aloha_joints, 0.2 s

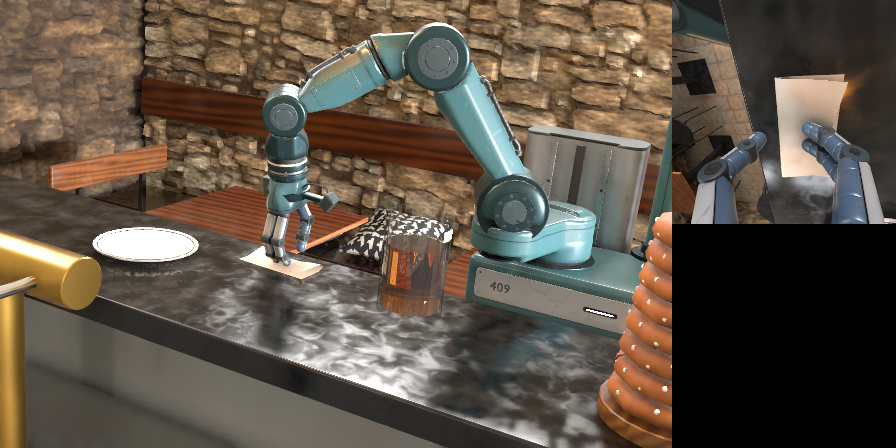R joints 15 52 25 98 -10 62 -57, 294 -343 19, -17 1 -98, 98 -8 -17, 35, tips 0 -25 122, 10 24 123, -10 24 123. Torso joints 888. Camera 1353 292 435, -85 -45 -28, -49 87 9
[0.256, 0.901, 0.439, 1.714, -0.174, 1.078, -0.991, 0.33, 0.000, -0.025, 0.122, 0.010, 0.024, 0.123, -0.010, 0.024, 0.123, 0.888]

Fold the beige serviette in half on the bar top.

[0.254, 0.908, 0.436, 1.726, -0.175, 1.067, -0.994, 0.33, 0.000, -0.025, 0.122, 0.010, 0.024, 0.123, -0.010, 0.024, 0.123, 0.887]
